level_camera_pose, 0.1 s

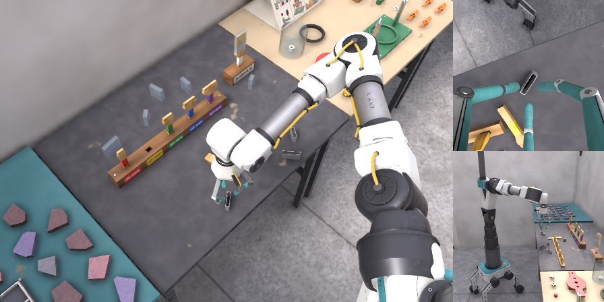R 7 1112 562, 1 100 2, -100 1 9, 34, tips 0 -23 200, 21 12 199, -21 12 199. Base. Camera 1188, 0 84 54, 100 0 0
R502778390501600502400501509034t500500500i500500500m500500500 B500500500

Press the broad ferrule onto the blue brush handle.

R502779390500600499401500511035
